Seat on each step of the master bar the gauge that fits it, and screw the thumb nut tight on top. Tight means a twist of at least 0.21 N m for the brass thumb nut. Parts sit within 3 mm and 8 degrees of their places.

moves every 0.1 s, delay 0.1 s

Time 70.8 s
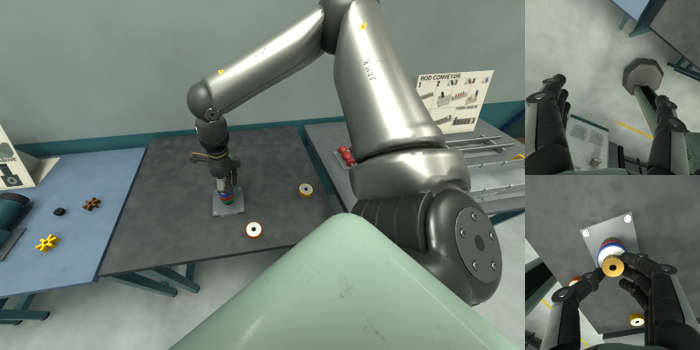C550 R470621342500600500523500597022t500481645i523520647m500521647r477515646e536515349 L367561228500600500582500558126t500576645i523426647m500426647r477426647e411482165 E464550

R499500496500553500500t500520491m500487496r500491497
R498499497500555500500i500487496m500487496e497507503
R498499498500556500500m500488496r500497499e496506503
R498499499501555500500t500517492i500488496e497508503
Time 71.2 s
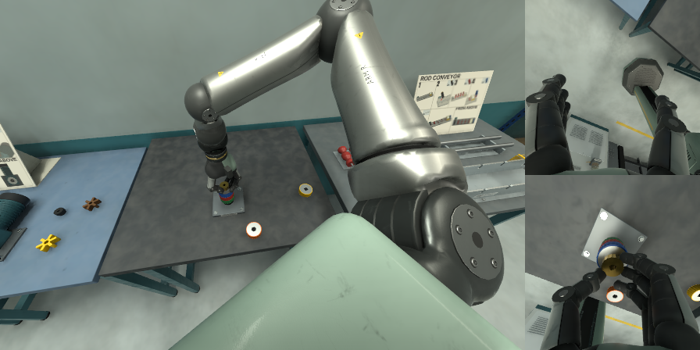C550 R469622341500600500587500550020t500482644i523519647m500520646r477507643e536519350 L367562228500600500582500558126t500576645i523426647m500426647r477426647e411482165 E464550

R498499500501556500500t500516493m500489497r500501500e497506501
R499499501500556500500i500489497m500490497e496504501
R499499502500556500500t500515494r500502501e497505502
R500500503500556500500i500490497e498508503
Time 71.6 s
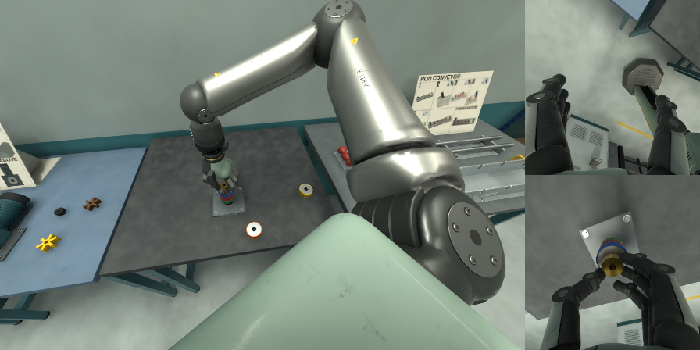C550 R467622341500600500595500468020t500482644i523519647m500519646r477508643e535521351 L367562228500600500582500558126t500576645i523426647m500426647r477426647e411482165 E464550

R501500503500556500500e499509503
R502500504500555500500e499509503
R503500504500556500500m500491497e499505501
R504499504500557499500t500515494e500503500
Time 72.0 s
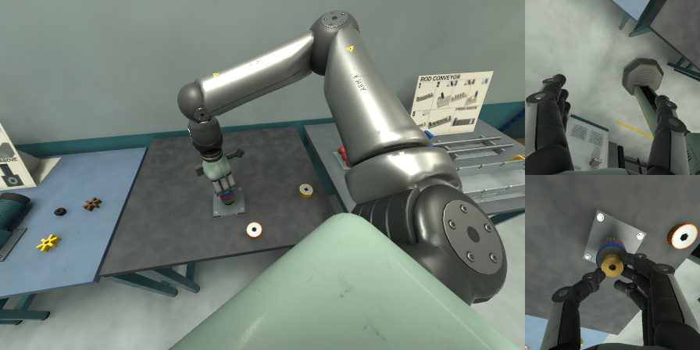C550 R466622342499600500539500408020t500481644i523519647m500519646r477508644e535524352 L367562228500600500582500558126t500576645i523426647m500426647r477426647e411482164 E464550

R505499503500556499500e499497498
R506500503500556500500e500498499
R507500502500556500500e502503502
R507499501500556499500e501501501
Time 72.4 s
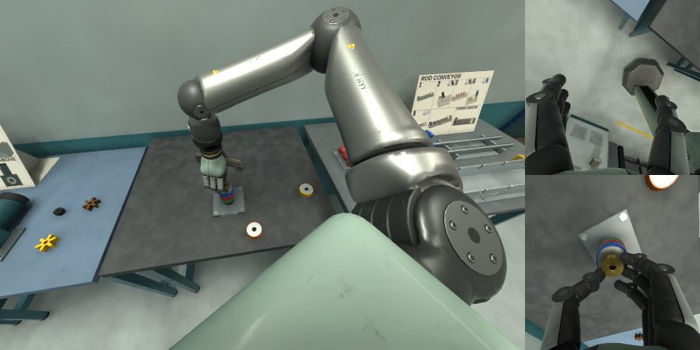C550 R466622345499600500456500410020t500481644i523519647m500519646r477508644e535524352 L367562228500600500582500558126t500576645i523426647m500426647r477426647e412482164 E464550

R508500500499555499500e501498500
R508500499500555500500e503502501
R508499498500555500500e503502501
R508499497499555500500e502498499
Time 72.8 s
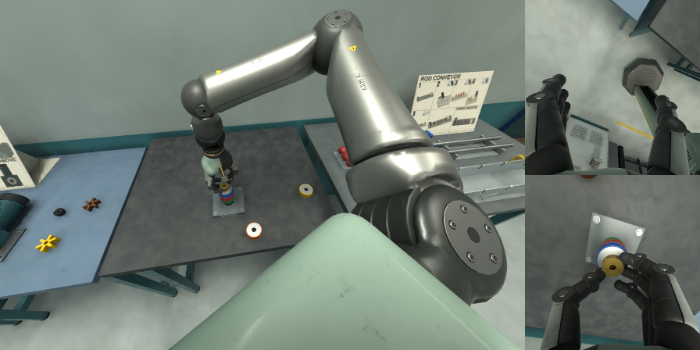C550 R468622346500600501404500473020t500482644i523519647m500520647r477508644e537524352 L367562228500600500582500558126t500576645i523426647m500426647r477426647e411482164 E464550

R507500496499555500500e502501500
R506499495500555500500e503507502
R506499494500555500500e502507503
R505500494499551500500t500513494r500501500e499497499
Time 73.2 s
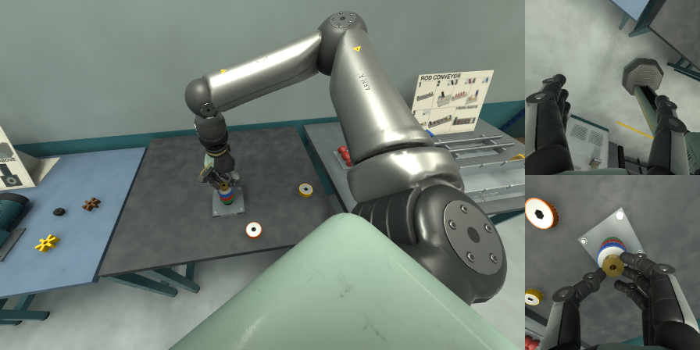C550 R470622345500600501416499554020t500482644i523520647m500520647r477508644e539525353 L367562228500600500582500558126t500576645i523426647m500426647r477426647e411482164 E464550

R503500495499531500500e497494498
R501499497500511500500e497498499
hold
Rt500513494i500488496m500488496r500499500
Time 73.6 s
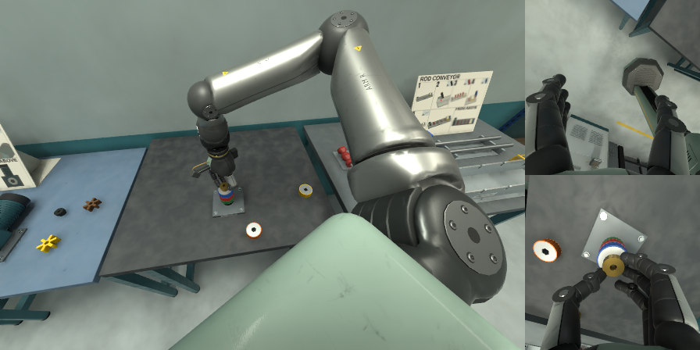C550 R470622345500600501435499576020t500483644i523520647m500520647r477509644e539524352 L367562228500600500582500558126t500576645i523426647m500426647r477426647e410483164 E464550

Rt500510496i500491497m500491497
R500499498499498500500t500504499i500497499m500497499r500499500
Rt500499500i500501500m500501500r500501500
R500499498500498500500r500502500
R500499498500497500500t500499500i500501500m500501500
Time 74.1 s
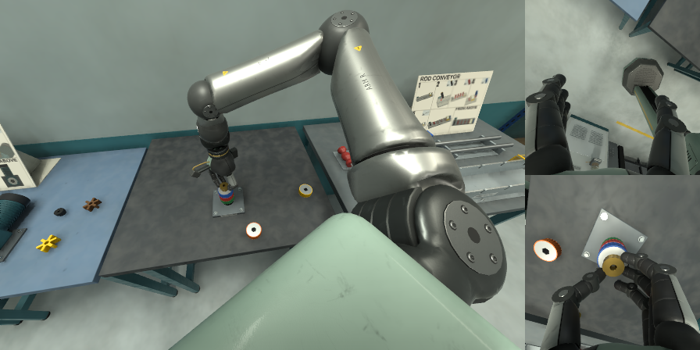C550 R470622345500600500434500575023t500481644i523521647m500522647r477509644e539524352 L367562228500600500582500558126t500576645i523426647m500426647r477426647e410483164 E464550

R500500498500496500500i500501500m500501500r500502500
R500500499500492500500t500497500i500503500m500503500r500504501
R499499500500473500500t500493500i500506500m500507500r500511502
R498499501500453500500t500489500i500506500m500509500r500515502e494493496
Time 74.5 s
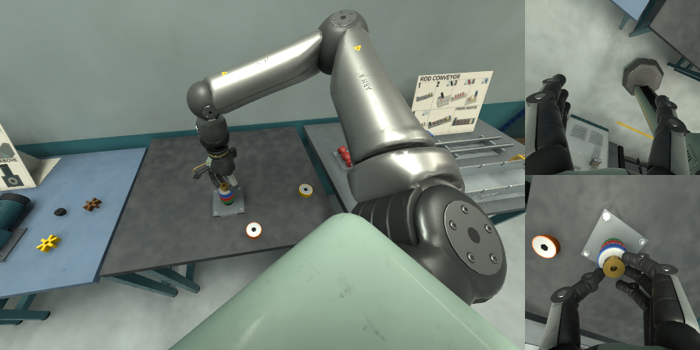C550 R470622345500600500420500559029t500478644i523524647m500525647r477513644e538524352 L367562228500600500582500558126t500576645i523426647m500426647r477426647e410482165 E464550

R498499501500445500500m500506500r500513502e493490495
R498499501500443500500t500495500i500502499m500501499r500509501e493490495
R497499500500442500500m500498500r500505501e492491495
R497499499500442500500m500497500e491491495
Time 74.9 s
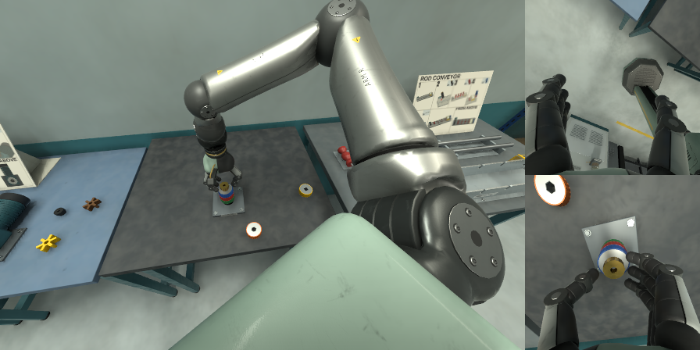C550 R468622345500600500403500477042t500470645i523528647m500530646r477526646e535518350 L367562228500600500582500558126t500576645i523426647m500426647r477426647e411482165 E464550

R498499498500443500500e492491495
R498499498500443500500e492490495
R499500496500442500500e492490494
R499500496500443500500e496499498
